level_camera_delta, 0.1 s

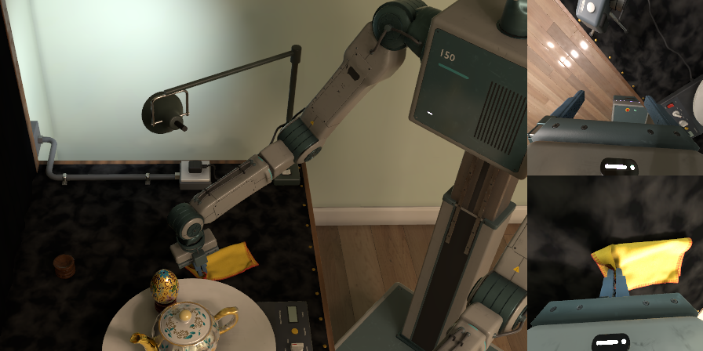R -79 1528 1247, 18 98 9, 88 -20 44, 3. L 285 1307 616, 0 100 0, -75 0 66, 110. Camera 1543, 4 69 73, 100 -6 0

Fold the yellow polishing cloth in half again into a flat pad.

R498502499500500500502 L499500500
